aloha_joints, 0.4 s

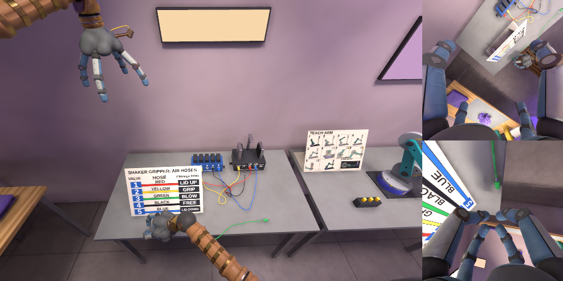R joints -42 1 -3 92 26 -54 -99, 462 284 114, 18 69 -70, -75 55 36, 27, tips 0 -23 179, 24 0 178, 0 23 178, -24 0 178. L joints 46 107 -78 76 -76 105 -56, 764 336 744, 0 0 -100, 0 -100 0, 195, tips 0 110 179, 110 0 179, 0 -110 179, -110 0 179. Torso joints 601. Base. Camera 119 1 1050, 72 -3 -70, -4 -100 0
[0.801, 1.859, -1.366, 1.327, -1.334, 1.831, -0.983, 1.00, 0.000, 0.110, 0.179, 0.110, 0.000, 0.179, 0.000, -0.110, 0.179, -0.110, 0.000, 0.179, -0.739, 0.017, -0.048, 1.608, 0.462, -0.951, -1.724, 0.14, 0.000, -0.023, 0.179, 0.024, 0.000, 0.178, 0.000, 0.023, 0.178, -0.024, 0.000, 0.178, 0.601, 0.000, 0.000, 0.000]

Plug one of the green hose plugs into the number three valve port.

[0.801, 1.859, -1.366, 1.328, -1.334, 1.831, -0.983, 1.00, 0.000, 0.110, 0.179, 0.110, 0.000, 0.179, 0.000, -0.110, 0.179, -0.110, 0.000, 0.179, -0.719, 0.030, -0.037, 1.587, 0.546, -0.973, -1.909, 0.14, 0.000, -0.023, 0.179, 0.024, 0.000, 0.178, 0.000, 0.024, 0.178, -0.024, 0.000, 0.178, 0.601, 0.000, 0.000, 0.000]
